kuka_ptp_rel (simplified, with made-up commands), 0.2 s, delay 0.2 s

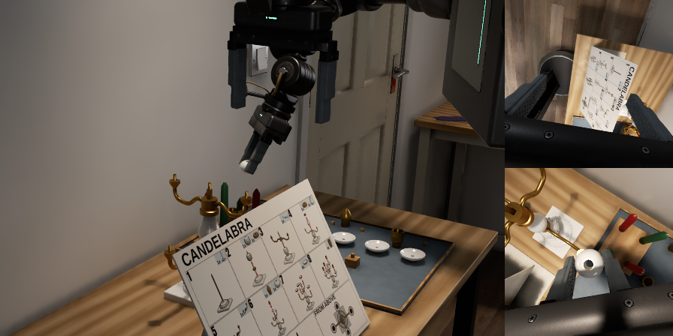R joints 87 55 -114 121 -47 -32 -53, 493 -303 1040, 42 14 -90, 31 -95 0, 36. L joints 138 42 -121 127 -73 30 -130, 419 294 1308, 0 1 -100, 87 -50 -1, 110. Torso joints 930. Camera 399 1167 1507, 5 -95 -31, -100 -7 3

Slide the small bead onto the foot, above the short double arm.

R: PTP_REL {A1 2.60, A2 -6.88, A3 -0.21, A4 -2.60, A5 -2.13, A6 2.04, A7 5.89}
R: GRIP(25.1)
L: PTP_REL {A1 0.08, A2 -0.12, A3 0.10, A4 0.05, A5 0.01, A6 0.11, A7 0.17}
